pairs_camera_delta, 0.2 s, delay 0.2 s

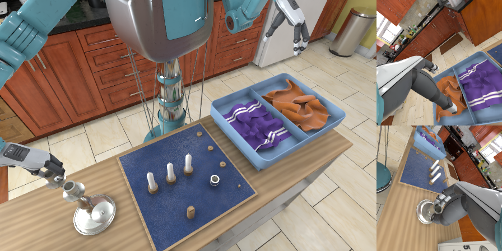R -380 135 572, -2 66 75, 100 4 -1, 28, tips 16 25 124, 24 66 126, 7 69 125. L 311 -270 693, -2 66 75, -70 -55 46, 96, tips 15 12 123, 21 -106 124, 4 -106 125. Base. Camera 713, 2 -66 -75

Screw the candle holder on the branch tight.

R: position x=+0 y=+0 z=+1 rotation rx=+0.5 ry=+2.3 rz=+2.8 grip=-22 thumb thumb_x=+3 thumb_y=+31 thumb_z=-10 index index_x=-2 index_y=-15 index_z=-6 middle middle_x=-1 middle_y=-14 middle_z=-5 | L: position x=+0 y=+0 z=+0 | base forward=+0 left=+0 turn_left=+0.0
